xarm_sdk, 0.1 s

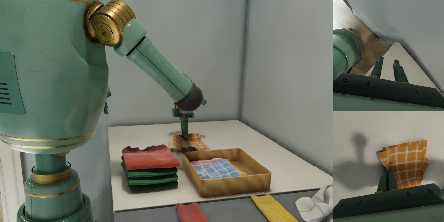R 438 -294 831, -10 -12 -99, -71 -68 16, 3. L 374 88 887, 30 0 -95, 91 -30 29, 30. Base. Camera -654 -786 1222, 86 46 -24, 47 -88 1
right.set_servo_cartesian([437.6, -294.0, 831.0, 170.9, -1.1, -46.0])
right.set_gripper_position(23)
left.set_servo_cartesian([374.3, 88.0, 887.1, 163.1, -5.4, 73.5])
left.set_gripper_position(230)
base.move(0.0, 0.0, 0.0)

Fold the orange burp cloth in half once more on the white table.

right.set_servo_cartesian([438.1, -293.2, 830.6, 171.6, -1.3, -46.0])
right.set_gripper_position(139)
